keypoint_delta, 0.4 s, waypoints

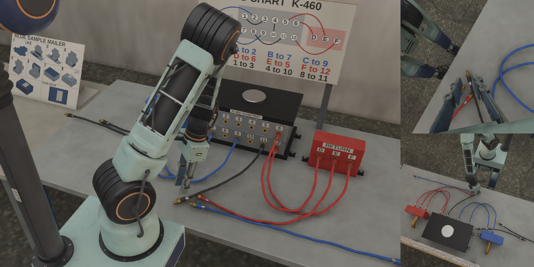R -58 846 847, -24 97 -10, -38 0 92, 31. Base. Camera 1782, 0 61 80, 100 0 0

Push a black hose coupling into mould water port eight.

R500563501516503507515503507 B500500500
